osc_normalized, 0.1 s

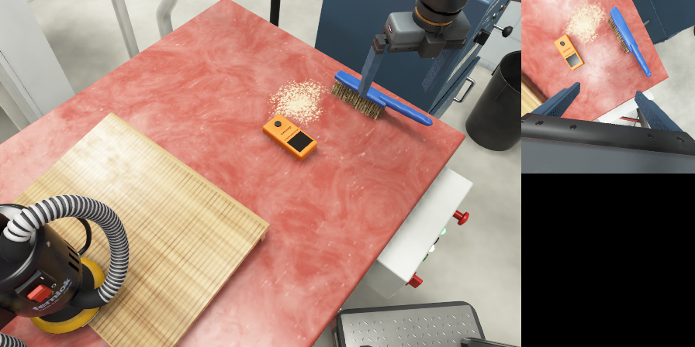R 508 289 1150, 6 2 -100, 7 -100 -2, 125. Camera -42 619 1732, 53 -7 -85, -8 -100 3

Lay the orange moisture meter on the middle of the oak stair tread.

[0.009, 0.063, -0.044, 0.014, -0.048, 0.050, -0.91]
